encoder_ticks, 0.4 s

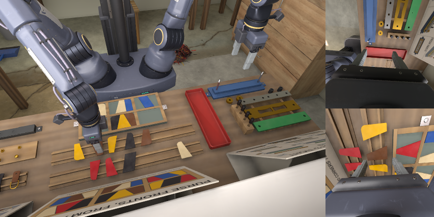R joints -5 29 6 109 -30 50 -58, 430 -157 38, 0 1 -100, -100 0 0, 75. L joints 17 -4 1 96 -19 82 -105, 339 391 232, 0 0 -100, 100 0 0, 75. Torso joints 380. Camera 847 -46 674, -61 18 -77, 26 97 2
1986,2383,2121,3284,1708,2616,1390,75,2245,2005,2056,3140,1828,2983,854,75,380

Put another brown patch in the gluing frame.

2001,2412,2109,3275,1693,2589,1382,75,2245,2005,2056,3140,1828,2984,854,75,380
